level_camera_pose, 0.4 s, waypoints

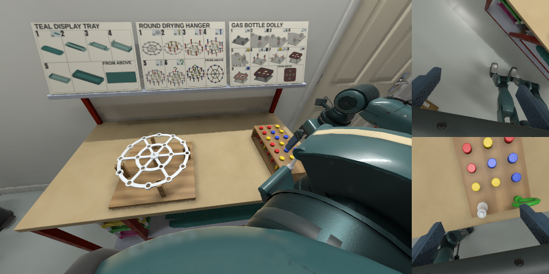R 361 358 356, -2 98 21, 99 0 12, 110. L -545 248 -27, 0 100 0, 79 0 61, 110. Base. Head -37 42. Camera 1410, 0 67 75, 100 0 0
R590590339498598521599500512110 L364562243500600500579500561110 B500500500 E500500

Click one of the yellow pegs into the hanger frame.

R589603345498598521599500512058
